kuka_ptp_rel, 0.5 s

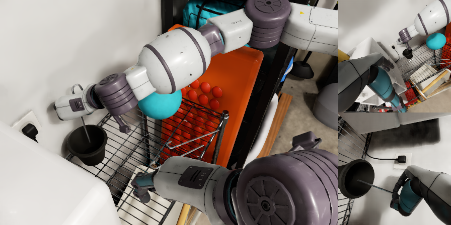R joints 104 -3 -101 61 35 -60 18, 921 213 206, 59 -50 -63, 64 77 -1, 0, tips 24 46 133, 28 65 136, 9 56 79. L joints 19 79 29 137 81 -95 41, 447 401 387, 0 0 -100, -100 0 0, 119, tips 21 14 152, 30 -130 154, 6 -130 154. Torso joints 538. Camera 376 579 857, 33 -56 -76, -86 -51 0

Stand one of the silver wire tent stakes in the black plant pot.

R: PTP_REL {A1 -10.15, A2 -1.03, A3 7.98, A4 -2.70, A5 -11.59, A6 -0.71, A7 -3.27}
R: GRIP(0.6)
R: SET_thumb({thumb_x -0.1, thumb_y 5.0, thumb_z -2.1})
R: SET_index({index_x 1.4, index_y -3.8, index_z -2.4})
R: SET_middle({middle_x 0.0, middle_y 0.0, middle_z -1.2})
L: PTP_REL {A1 -0.17, A2 -0.17, A3 -0.07, A4 0.01, A5 -0.16, A6 -0.05, A7 -0.07}
SET_torso({t1 0.9})
